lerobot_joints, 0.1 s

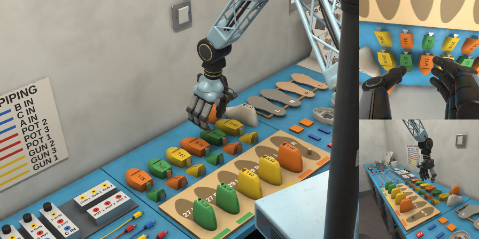R joints 14 43 20 102 -22 31 -87, 767 24 140, 13 4 -99, -27 96 1, 61, tips 0 -43 176, 30 41 178, 0 41 178, -30 41 178. Torso joints 530. Camera -557 700 1067, 78 -33 -53, -44 -89 -9
{"j1.pos": 13.8, "j2.pos": 42.9, "j3.pos": 20.0, "j4.pos": 102.1, "j5.pos": -21.7, "j6.pos": 31.1, "j7.pos": -87.5, "grip.pos": 40, "thumb_x.pos": 0.0, "thumb_y.pos": -43.2, "thumb_z.pos": 175.9, "index_x.pos": 30.3, "index_y.pos": 40.9, "index_z.pos": 178.2, "middle_x.pos": 0.0, "middle_y.pos": 41.1, "middle_z.pos": 177.8, "ring_x.pos": -30.3, "ring_y.pos": 40.8, "ring_z.pos": 177.9, "t1.pos": 530.4}

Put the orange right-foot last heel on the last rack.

{"j1.pos": 15.6, "j2.pos": 46.2, "j3.pos": 20.5, "j4.pos": 95.3, "j5.pos": -21.8, "j6.pos": 34.5, "j7.pos": -90.3, "grip.pos": 40, "thumb_x.pos": 0.0, "thumb_y.pos": -43.1, "thumb_z.pos": 176.2, "index_x.pos": 30.3, "index_y.pos": 40.5, "index_z.pos": 177.5, "middle_x.pos": 0.0, "middle_y.pos": 41.5, "middle_z.pos": 177.8, "ring_x.pos": -30.3, "ring_y.pos": 41.3, "ring_z.pos": 177.9, "t1.pos": 530.4}
